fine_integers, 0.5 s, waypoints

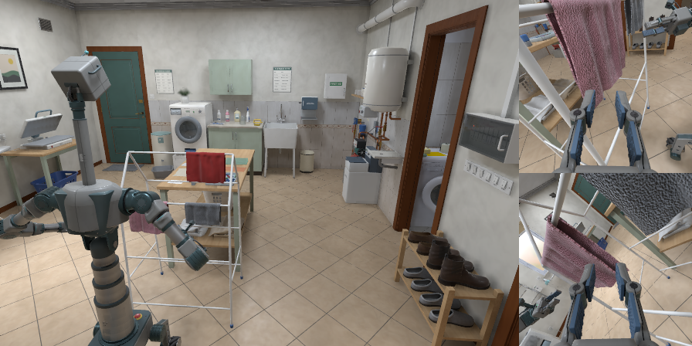R 423 -205 809, 84 54 -2, 34 -56 -76, 28. L 419 180 806, 46 -88 -15, -88 -42 -24, 28. Base. Camera -1154 -831 1711, 94 6 -32, 7 -100 0
42297,-20507,80945,-17395,2559,-13071,2825,41945,17997,80634,16106,-12722,16032,2801,0,0,0

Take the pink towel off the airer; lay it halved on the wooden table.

43123,-18749,75954,-17639,-4613,-16196,2825,43381,20301,76422,16953,-9152,17017,2801,9,-5,0
